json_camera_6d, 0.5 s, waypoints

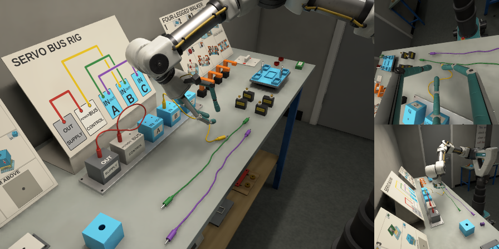R 76 -30 930, 64 49 59, -64 77 5, 31, tips 0 -22 200, 19 11 200, -19 11 200. Base. Camera 610, -1 -82 -57
{"arm": {"position": [0.076, -0.030, 0.930], "rotation": [0.428, 0.414, -0.804, -0.641, 0.766, 0.053], "gripper": 0.031, "thumb": [0.000, -0.022, 0.200], "index": [0.019, 0.011, 0.200], "middle": [-0.019, 0.011, 0.200]}, "base": [0.000, 0.000, 0.000]}

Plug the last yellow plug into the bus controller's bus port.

{"arm": {"position": [0.079, 0.020, 0.946], "rotation": [0.373, 0.527, -0.764, -0.589, 0.770, 0.244], "gripper": 0.031, "thumb": [0.000, -0.022, 0.199], "index": [0.019, 0.011, 0.200], "middle": [-0.020, 0.011, 0.200]}, "base": [0.000, 0.000, 0.000]}
